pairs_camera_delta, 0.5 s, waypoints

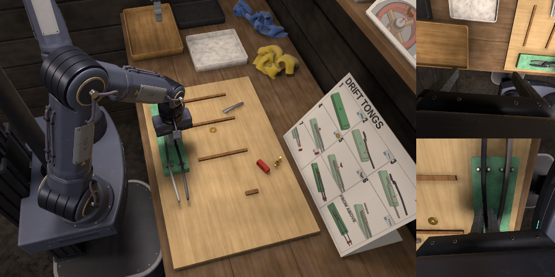R -106 9 1068, 0 59 80, -94 27 -20, 8. L -172 -432 1096, -1 59 81, 25 79 -57, 110. Base. Camera 927, 1 -58 -81

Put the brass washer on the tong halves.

R: position x=+0 y=+1 z=+1 rotation rx=+0.4 ry=-0.1 rz=+0.1 grip=+12 | L: position x=+0 y=+0 z=+0 rotation rx=+0.1 ry=+0.1 rz=+0.0 | base forward=+0 left=+0 turn_left=+0.0
